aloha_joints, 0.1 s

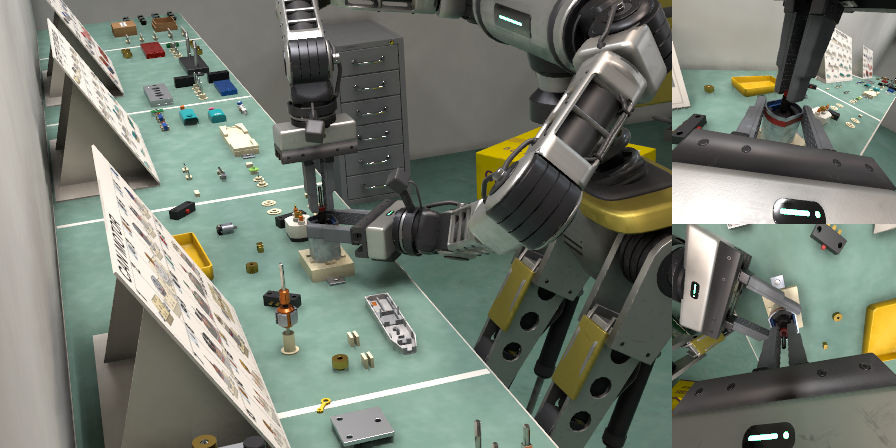R joints 100 16 -106 97 -81 76 -11, 411 -13 106, 0 0 -100, 100 -1 0, 11. L joints 64 36 -119 117 -59 -57 -60, 408 -10 73, 73 -68 -3, -68 -73 0, 49. Torso joints 381. Base. Camera 761 1381 642, -24 -90 -37, -96 28 -8
[1.117, 0.635, -2.079, 2.041, -1.031, -0.995, -1.049, 0.44, 1.749, 0.271, -1.846, 1.690, -1.420, 1.331, -0.183, 0.10, 0.381, 0.000, 0.000, 0.000]

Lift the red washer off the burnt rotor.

[1.119, 0.634, -2.080, 2.041, -1.020, -0.991, -1.052, 0.36, 1.754, 0.270, -1.841, 1.686, -1.414, 1.337, -0.186, 0.00, 0.380, 0.000, 0.000, 0.000]
